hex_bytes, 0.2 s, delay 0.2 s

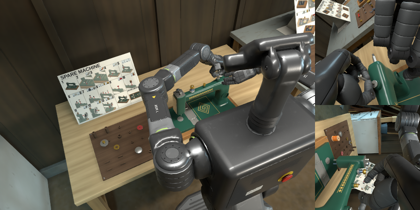R 260 755 793, -54 68 50, -78 -18 -60, 10, tips 15 29 124, 15 64 125, 6 43 75, -10 40 66, -22 39 59. L 241 786 873, 6 100 6, -87 8 -49, 0, tips 19 -37 106, 19 -52 108, 7 -45 63, -10 -43 56, -22 -42 51. Base. Camera 1036, -6 75 66, 100 8 0

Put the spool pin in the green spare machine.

800800800800800800E558008008008008008008008008008008008008008008008017FE81B800800800FFF800800800800800800800800800800800800800800800800800800
